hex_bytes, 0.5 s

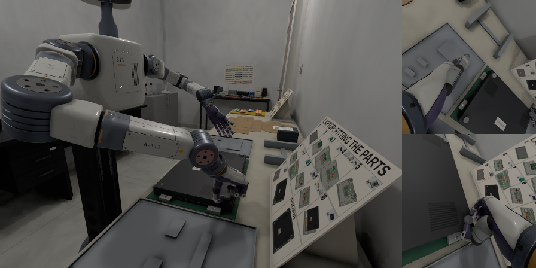R 90 362 498, 2 100 1, 85 -3 52, 13, tips 19 28 106, 18 66 108, 6 45 69, -10 42 61, -22 41 56. L 105 270 966, 1 50 -86, -70 -61 -37, 30, tips 56 -104 74, 27 -143 97, 4 -154 102, -18 -145 97, -40 -123 85. Base. Camera 380, 1 30 95, 100 -3 0

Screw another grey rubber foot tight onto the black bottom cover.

800800800800800800EC575B8387F289E7AF7F0800800800800800800800800800800800800800800800B15800800800800800800800800800800800800800800800800800800
